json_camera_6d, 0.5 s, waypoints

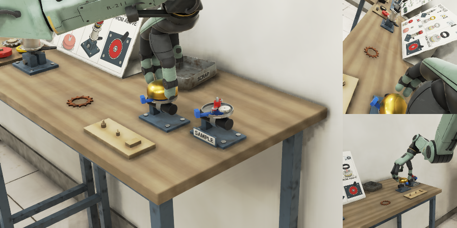R -18 -62 1052, 6 90 44, -34 -40 85, 65, tips 19 14 149, 31 98 150, 8 98 150, -13 48 80. Camera 484, -5 -90 -43
{"arm": {"position": [-0.018, -0.062, 1.052], "rotation": [-0.938, 0.198, -0.284, -0.342, -0.397, 0.852], "gripper": 0.065, "thumb": [0.019, 0.014, 0.149], "index": [0.031, 0.098, 0.150], "middle": [0.008, 0.098, 0.150], "ring": [-0.013, 0.048, 0.080]}}

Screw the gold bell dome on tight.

{"arm": {"position": [-0.018, -0.061, 1.052], "rotation": [-0.843, 0.269, -0.466, -0.536, -0.342, 0.772], "gripper": 0.057, "thumb": [0.019, 0.020, 0.149], "index": [0.031, 0.094, 0.150], "middle": [0.008, 0.095, 0.150], "ring": [-0.013, 0.048, 0.079]}}
